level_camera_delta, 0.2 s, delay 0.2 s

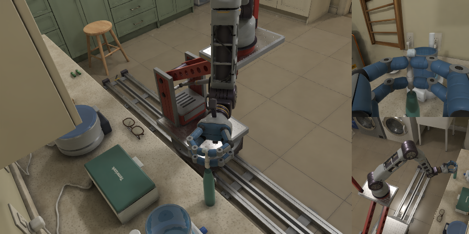R 10 550 437, -28 1 -96, -96 3 28, 2, tips 18 -10 129, 18 8 130, -18 11 130, -18 -11 130. Camera 750, -8 67 74, 99 12 0

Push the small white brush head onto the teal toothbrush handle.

R500506500500500500498t500505496i500490493m500489494r500511495
